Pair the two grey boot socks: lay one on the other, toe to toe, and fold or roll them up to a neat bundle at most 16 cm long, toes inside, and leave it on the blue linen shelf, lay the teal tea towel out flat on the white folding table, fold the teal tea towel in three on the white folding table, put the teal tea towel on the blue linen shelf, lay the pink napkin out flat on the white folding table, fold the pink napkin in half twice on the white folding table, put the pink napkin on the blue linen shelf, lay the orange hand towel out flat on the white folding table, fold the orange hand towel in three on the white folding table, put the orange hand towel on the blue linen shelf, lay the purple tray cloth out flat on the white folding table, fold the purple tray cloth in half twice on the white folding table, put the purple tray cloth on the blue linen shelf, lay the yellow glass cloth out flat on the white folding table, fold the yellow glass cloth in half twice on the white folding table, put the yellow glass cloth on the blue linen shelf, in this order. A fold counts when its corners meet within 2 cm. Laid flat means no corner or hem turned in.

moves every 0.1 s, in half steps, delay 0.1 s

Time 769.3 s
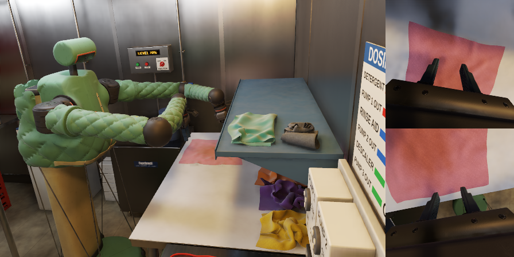C520 R481659658513599496479499402046e454599536 L540656662528596494478500402046e473617779

R500492521 L518494473
R501494514 L510494482500500497500
R499498507502500501500
hold
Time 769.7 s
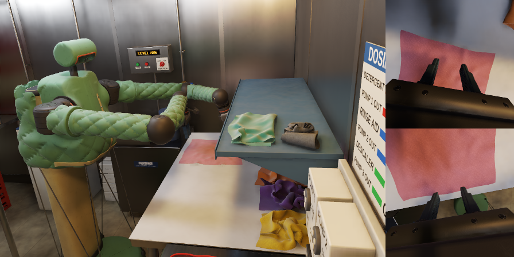C520 R482658664514599496479499402046e456599541 L545655656530595493478500402046e477616774

hold
hold
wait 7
R496504502500500497500 L500506497
R495512506 L504516495
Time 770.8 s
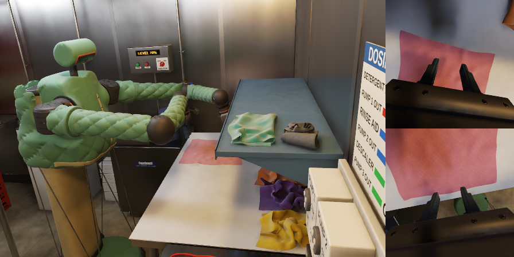C520 R482658664513599497479500402046e456599541 L545656656530595493478500402046e477617774

R494526513500500494500 L507528495
R493538515498500493500 L511538496
R489544517498500493500 L512546495
R490544515500500494500 L514548493
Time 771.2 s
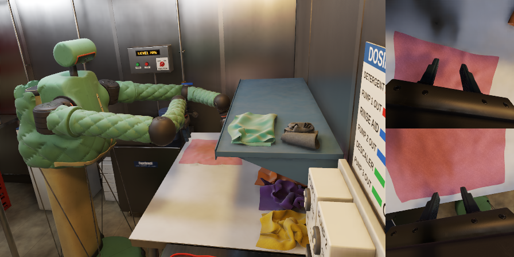C520 R481665667517598496479500402046e457602544 L547663655530595493478500402046e477619773

R491542511500500494500 L512544492e506520481
R493540505 L511542491
R494538500 L508538494
R496536499 L508538497
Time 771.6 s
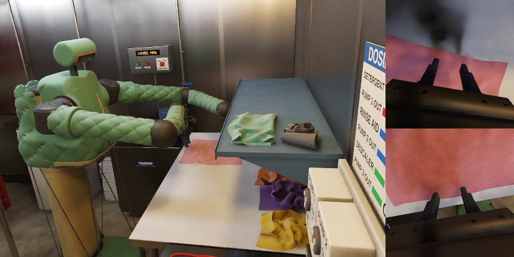C520 R480675669520598495479500402046e457606547 L550674653530595493478500402046e477623770

R496530499 L507528498
R497522500 L503522497
R497510500 L501510498
L500500497
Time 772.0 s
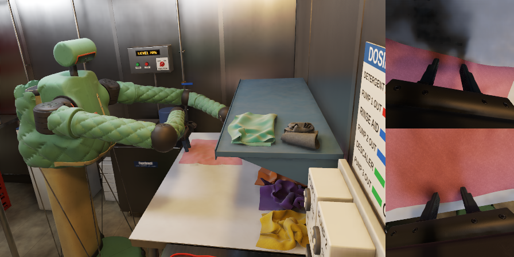C520 R480681669520598495479500402046e457610547 L552680653530595493478500402046e477627769

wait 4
R498498499
L497496497
R498498499
hold
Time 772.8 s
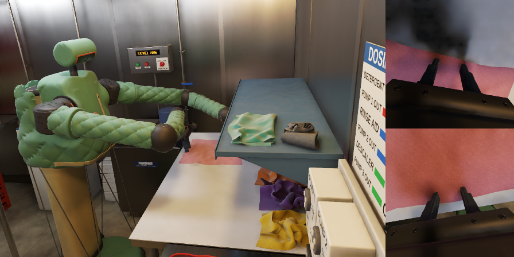C520 R480681669520598496479500402046e457610547 L552680653530595493478500402046e477627769

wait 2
R498500499 L498498499
L498500499
R498502499 L500502497
L500502497
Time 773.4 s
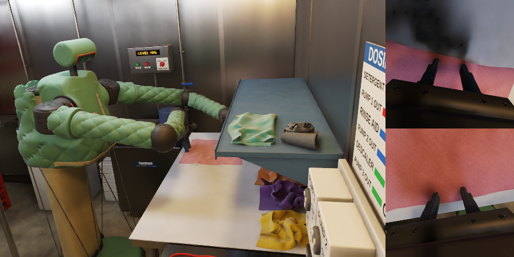C520 R480681669520598496479500402046e457610547 L552681653530595493478500402046e477627769

L498504499
L498504499500498500500
hold
R498504499500500500492 L498502499500500500492
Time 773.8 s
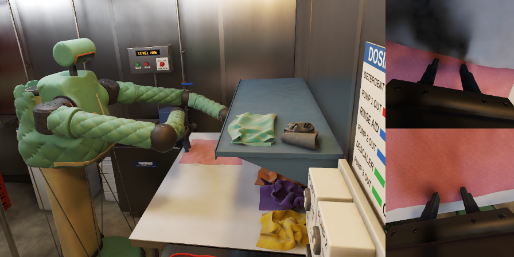C520 R480681669520598496479500402046e457611547 L553681653530595493479500402046e477627768

hold
R498502499
hold
hold
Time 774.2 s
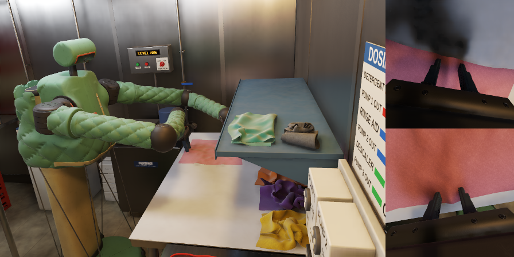C520 R480681669520598496479500402038e457611547 L553681653530595493479500402038e477627768

hold
R497502497498500499495 L498504499500500500495
hold
L496502499
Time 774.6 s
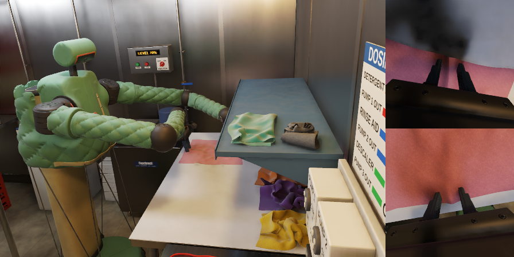C520 R480681669520598495479499402038e457610548 L553681653530595493479500402033e477627768

hold
R497502500500500500494 L497502500500500500494
hold
R497502497500500500494 L497504500500500500494
